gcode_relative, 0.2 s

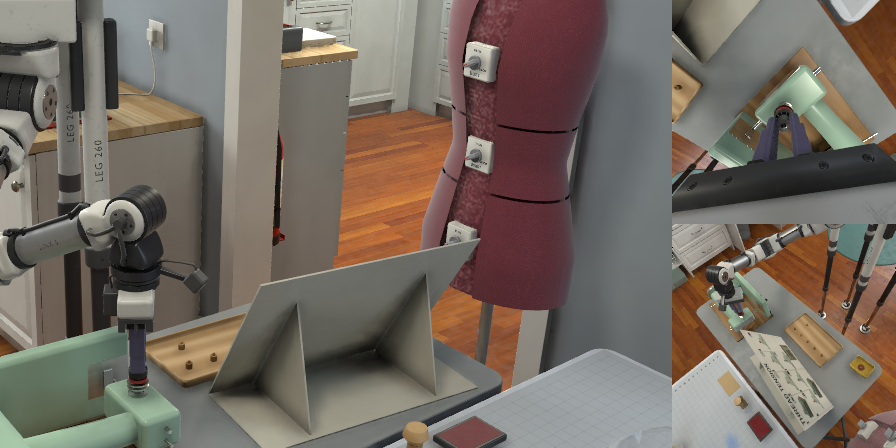R 780 70 165, 0 1 -100, 96 -28 -1, 17. Base. Camera 2052 -250 901, -84 41 -37, 41 91 7

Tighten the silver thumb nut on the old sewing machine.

G91 G1 X0.0 Y0.0 Z0.0 A0.0 B0.0 C0.0 S28.1
